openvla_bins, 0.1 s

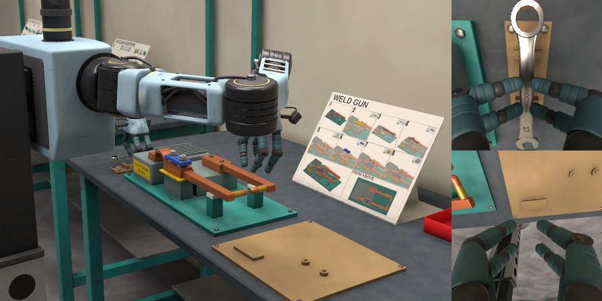R 69 30 1406, -16 97 19, 46 25 -85, 25, tips 19 -21 131, 19 21 132, -19 20 131, -19 -20 131. L -289 22 2053, -2 97 26, -54 -22 81, 7, tips 19 11 109, 19 -12 109, -19 -12 109, -19 11 109. Base. Camera 611, 1 -96 -27

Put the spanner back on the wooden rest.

128 128 128 128 128 128 58 128 128 128 128 128 128 128 128 128 128 128 128 128 128 128 128 128 128 0 128 128 128 128 128 128 128 128 128 128 128 128 128 128 128
